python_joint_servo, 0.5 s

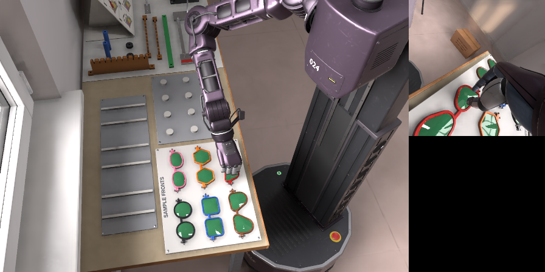R joints 44 49 -93 110 54 -30 -15, 329 -60 32, 3 2 -100, 17 98 2, 7, tips 12 24 105, 13 51 106, 5 37 62, -8 34 56, -18 32 50. Torso joints 784. Base. Camera 761 428 1119, -32 -48 -82, -83 55 1
arm.servo_j([0.763, 0.847, -1.621, 1.920, 0.944, -0.527, -0.261])
arm.gripper.move(0.007)
arm.move_thumb(0.012, 0.024, 0.105)
arm.move_index(0.013, 0.051, 0.106)
arm.move_middle(0.005, 0.037, 0.062)
arm.move_ring(-0.008, 0.034, 0.056)
arm.move_little(-0.018, 0.032, 0.050)
torso.move(0.784)
base.move(0.000, 0.000, 0.000)

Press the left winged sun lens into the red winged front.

arm.servo_j([0.770, 0.853, -1.616, 1.938, 0.944, -0.541, -0.251])
arm.gripper.move(0.008)
arm.move_thumb(0.013, 0.022, 0.105)
arm.move_index(0.013, 0.056, 0.106)
arm.move_middle(0.005, 0.036, 0.062)
